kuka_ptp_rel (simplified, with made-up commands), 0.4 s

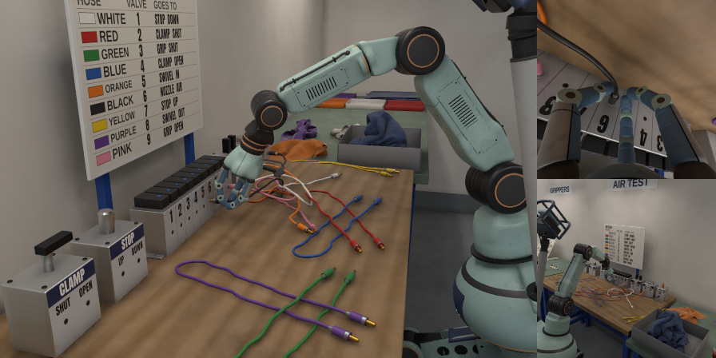R joints -20 17 87 -19 41 -60, 598 169 50, 42 1 -91, 0 100 1, 14, tips 0 -30 147, 8 4 147, -6 3 147. Torso joints 73. Base. Camera 179 1203 461, 28 -91 -30, -96 -29 -1

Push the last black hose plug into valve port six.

PTP_REL {A1 0.48, A2 -0.21, A3 0.25, A4 0.26, A5 -0.08, A6 -0.52}
GRIP(0.0)
SET_thumb({thumb_x 0.0, thumb_y 7.0, thumb_z 0.0})
SET_index({index_x -3.0, index_y -0.7, index_z 0.3})
SET_middle({middle_x 1.2, middle_y -0.1, middle_z 0.3})
